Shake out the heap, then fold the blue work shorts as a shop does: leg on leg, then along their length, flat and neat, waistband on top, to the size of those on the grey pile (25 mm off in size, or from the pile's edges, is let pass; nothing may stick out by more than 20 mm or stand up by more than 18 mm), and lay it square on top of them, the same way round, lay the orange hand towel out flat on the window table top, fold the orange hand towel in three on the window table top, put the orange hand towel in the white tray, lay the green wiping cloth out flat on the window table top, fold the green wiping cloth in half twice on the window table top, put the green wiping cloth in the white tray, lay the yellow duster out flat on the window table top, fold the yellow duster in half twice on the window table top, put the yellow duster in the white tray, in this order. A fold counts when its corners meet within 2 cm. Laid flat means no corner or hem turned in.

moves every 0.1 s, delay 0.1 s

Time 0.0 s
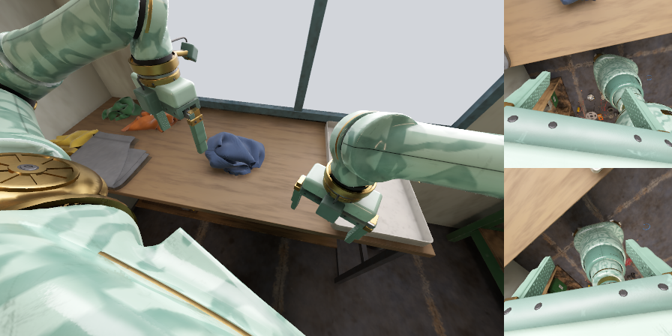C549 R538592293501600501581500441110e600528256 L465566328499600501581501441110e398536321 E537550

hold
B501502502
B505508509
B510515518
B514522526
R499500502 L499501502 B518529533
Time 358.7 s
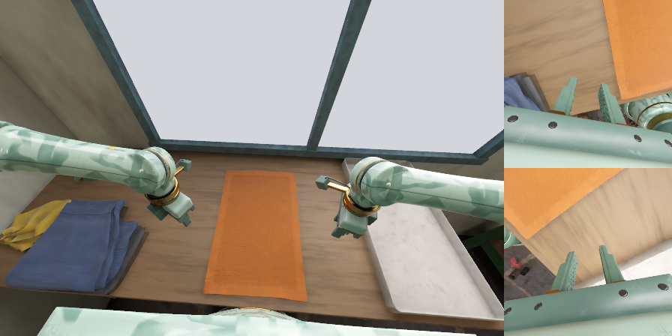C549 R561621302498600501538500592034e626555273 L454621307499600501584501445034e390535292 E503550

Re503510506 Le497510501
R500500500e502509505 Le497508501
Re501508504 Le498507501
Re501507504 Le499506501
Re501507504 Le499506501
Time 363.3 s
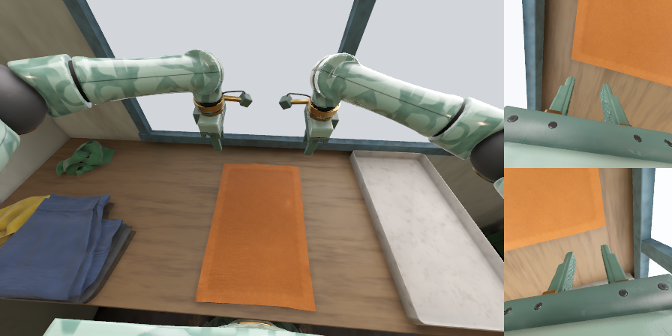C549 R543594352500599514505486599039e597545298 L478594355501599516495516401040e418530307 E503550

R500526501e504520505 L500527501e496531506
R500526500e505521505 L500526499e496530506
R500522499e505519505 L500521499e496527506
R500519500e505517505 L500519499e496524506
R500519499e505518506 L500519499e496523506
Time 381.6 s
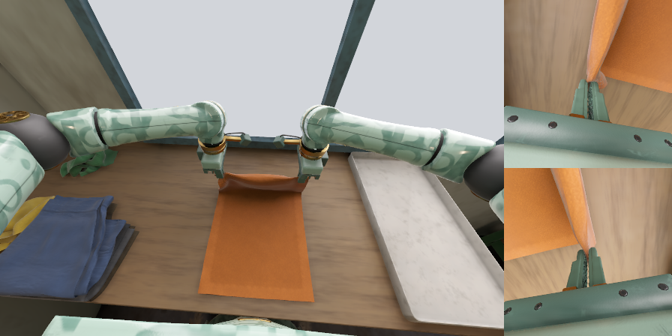C549 R541617339499600505505496600005e599554296 L477618342500600506495506400004e415549306 E503550

Re496491493 Le504492494
Re495490494 Le505492494
Re495490494 Le505491494
Re495491494 Le505491494
Re495491494 L500499500501500500500e505491494
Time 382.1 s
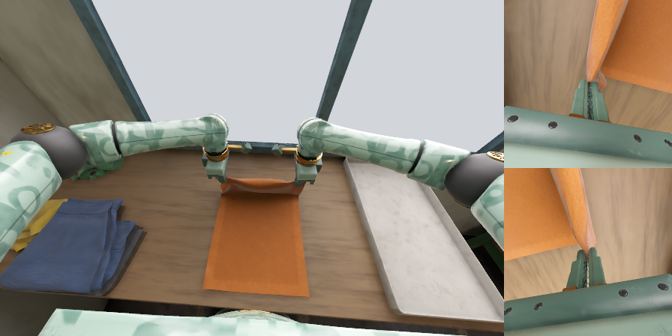C549 R541628342499600504505496600005e596560296 L477628346500600506495506400004e418555306 E503550

Re495490494 Le506491494
Re494490494 L500498499e506490494
R500498500e494489494 Le506490494
Re494490495 Le507491495
R500499499e495492496 Le506493496
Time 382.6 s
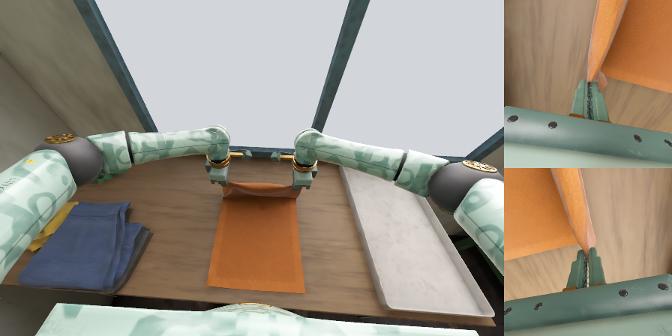C549 R541639345499600505505495600005e593566296 L477639349500600507495507400004e421561306 E503550

Re497494497 Le504494497
Re498495497 Le503495497
hold
R500498500e499496499 L500498500e502497498
hold
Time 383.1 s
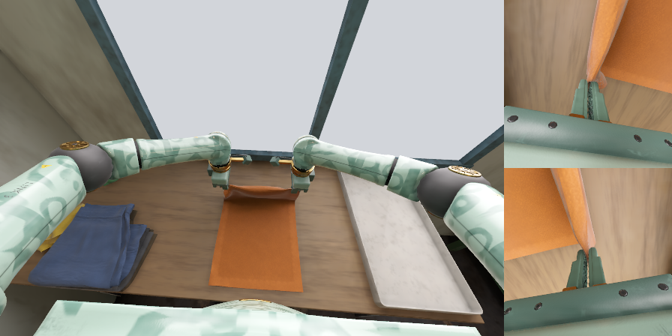C549 R541645347499600505505495600005e591569296 L477645350500600507495507400004e424564306 E503550

L500498500
hold
hold
hold
R500501494502500500500 L499501495501500500500
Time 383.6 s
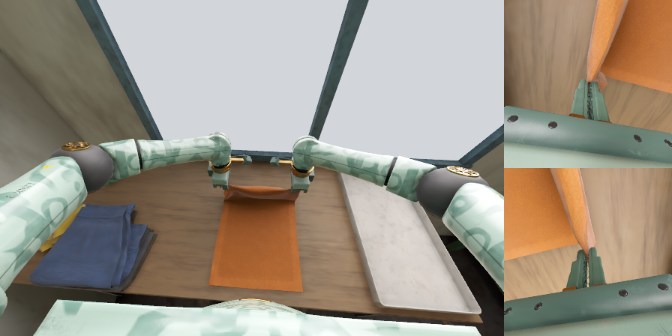C549 R541645347499600505505495600005e590569296 L477646351500600507495507400004e424565306 E503550

R500504488503500500500 L499503489502500500500
R500506481504500500500 L499505481504500500500
R499507476505500500500 L499507476505500499500
R498507474506500500500 L499508474505500499500
R497508474506500500500 L498509474506500500500
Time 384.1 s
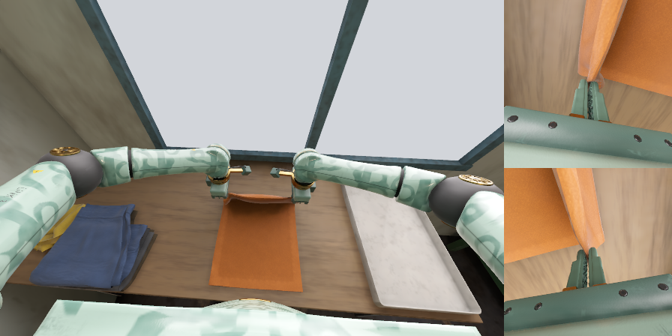C549 R541648338499599512505488599005e596571293 L477649342501599513495513401004e419566304 E503550

R498510475506500499500 L498512474506500500500
R499513475506500499500 L498515474506500500500
R500515477507500500500 L499517477507500499500
R501517478507500500500 L500518479507500499500
R500518480507500500500 L499518480507500500500
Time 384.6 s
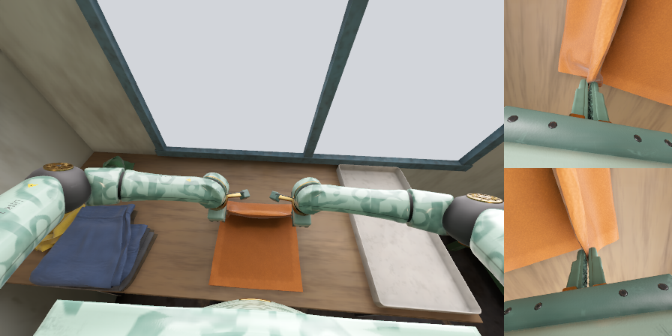C549 R541655325500597523505477597005e601576287 L476656330501597525495525403003e413571299 E503550

R498519481508500499500 L499519481507500500500
R498521483508500499500 L499521483507500500500
R498522486506500500500 L499522486507500499500
R499518489505500500500 L499518489506500499500
R499512492504500500500 L499512492
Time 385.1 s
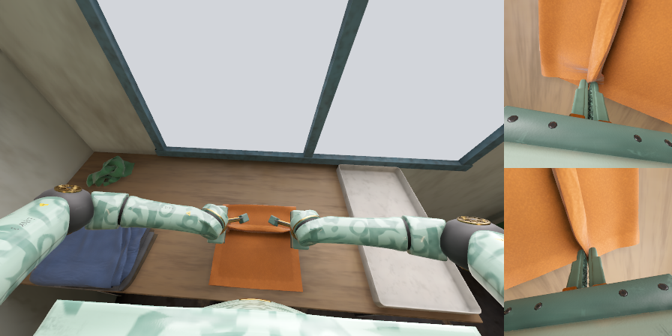C549 R540666317500594535505465594005e602584280 L476667321502593536496537407003e412580293 E503550

R499506496 L499505495502501500500
R500502498
hold
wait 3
R500500501 L500500500
L500500501
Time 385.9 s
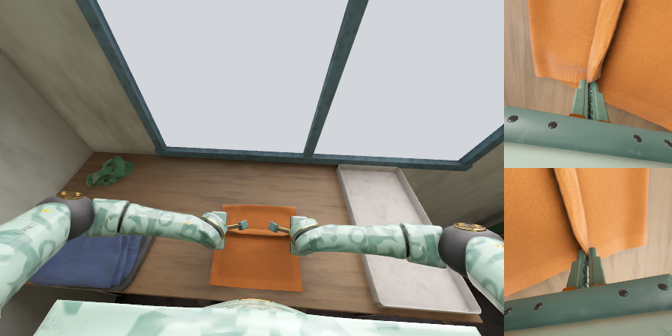C549 R540669315500593537505463593005e601586277 L475669319502592539495539408003e412583291 E503550

hold
R500499500
hold
hold
R500496503499500500500 L501497504499499500500
R500492507498500500500 L501493509497499500500
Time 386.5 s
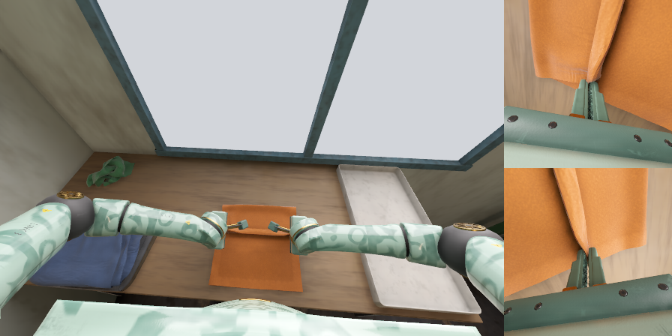C549 R540669315500593537505463593005e601586278 L475670319502592539495539408003e412583291 E503550

R500488512495500500500 L501489514495500501500
R501485515494500500500 L500486517494500501500e503483514
R501483518494500500500 L500484520494500501500
R501484518493500501500 L501482522493500500500
R500484518493500501500 L502482522493500500500
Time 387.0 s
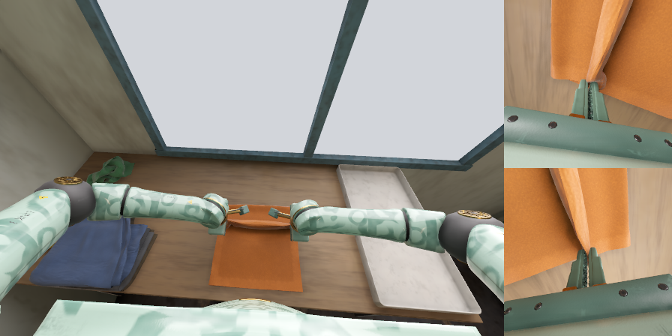C549 R540662322500596529504471595005e601581282 L476664327501595531495531405003e413576296 E503550

R501483517493500500500 L502483522493500500500
R502484517493500500500e495485514 L502485522494500501500
R502486519494500500500 L502486523494500500500
R501491518496500500500 L502490520496500500500
R501497513 L500495514
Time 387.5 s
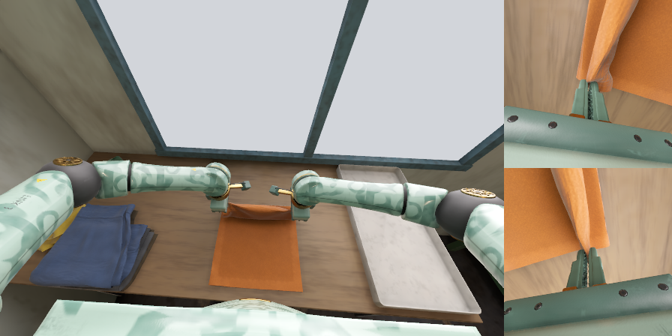C549 R541654332500598517504483598004e599574289 L477655339501598519495519402003e417569302 E503550

R500503500502500500500 L499502500502500500500
R499508486505500500500 L499508487505500500500
R499511478506500500500 L498512478507500500500
R499512476507500500500 L498513476507500500500
R499515478507500499500 L498515478507500499500
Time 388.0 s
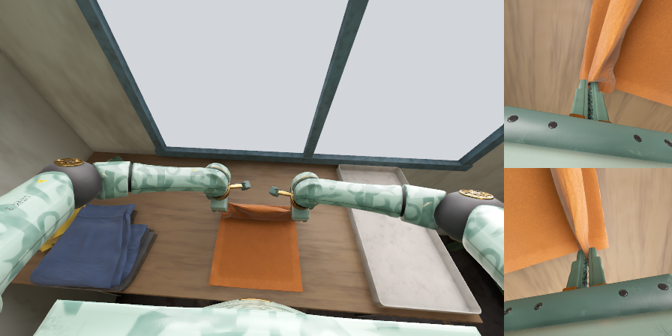C549 R541656330500598522505479598005e599576288 L476657338501597523495523403003e416571301 E503550

R499518480507500499500 L499517480507500499500
R499519482507500500500 L499520482507500500500
R499519483507500500500 L499520484506500500500
R499516486506500500500 L500516488505500499500
R499512490504500500500 L500512492504500499500
